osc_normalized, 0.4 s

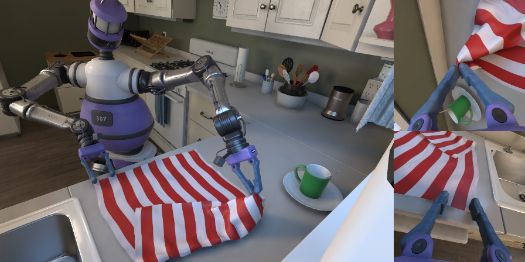R 550 210 934, 60 65 -47, 73 -68 0, 45. L 607 720 1026, 49 49 -72, -32 -67 -67, 2. Camera 1100 587 1471, -87 -9 -49, -14 99 7

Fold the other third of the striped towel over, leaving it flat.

[0.000, 0.000, 0.000, 0.000, 0.000, 0.000, 0.09, -0.213, 0.056, 0.000, -0.072, 0.177, -0.098, 0.97]
